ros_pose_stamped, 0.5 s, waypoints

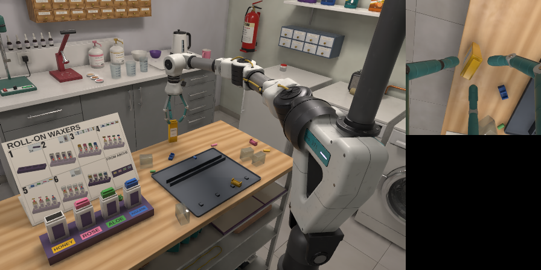R 351 -823 131, 0 0 -100, -34 94 0, 51, tips 0 -32 199, 28 16 199, -27 16 200. Base. Camera 395 517 811, -13 -86 -49, -99 11 6
pose: {position: {x: 0.3506, y: -0.8235, z: 0.1313}, orientation: {x: -0.173, y: 0.985, z: 0.000, w: 0.000}}
gripper: {position: 0.0506}
thumb: {thumb_x: 0.0000, thumb_y: -0.0316, thumb_z: 0.1994}
index: {index_x: 0.0278, index_y: 0.0156, index_z: 0.1993}
middle: {middle_x: -0.0275, middle_y: 0.0157, middle_z: 0.1998}
base: {forward: 0.0000, left: 0.0000, turn_left: 0.000}

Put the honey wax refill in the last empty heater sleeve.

pose: {position: {x: 0.3506, y: -0.8235, z: 0.1133}, orientation: {x: -0.177, y: 0.984, z: 0.001, w: 0.002}}
gripper: {position: 0.0510}
thumb: {thumb_x: 0.0000, thumb_y: -0.0314, thumb_z: 0.1994}
index: {index_x: 0.0277, index_y: 0.0154, index_z: 0.1993}
middle: {middle_x: -0.0271, middle_y: 0.0158, middle_z: 0.1999}
